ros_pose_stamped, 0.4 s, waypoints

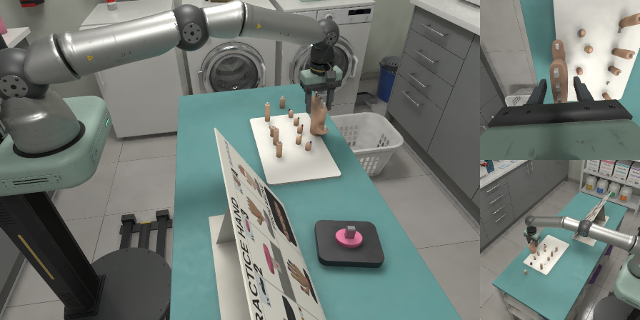R 771 138 100, 4 0 -100, -100 -3 -4, 54. Base. Camera 450 -703 623, 6 77 -64, 99 -12 -5
pose: {position: {x: 0.7707, y: 0.1382, z: 0.1003}, orientation: {x: -0.719, y: 0.695, z: -0.012, w: 0.015}}
gripper: {position: 0.0536}
base: {forward: 0.0000, left: 0.0000, turn_left: 0.000}

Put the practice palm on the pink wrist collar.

gripper: {position: 0.0101}
base: {forward: 0.0000, left: -0.0002, turn_left: 0.000}
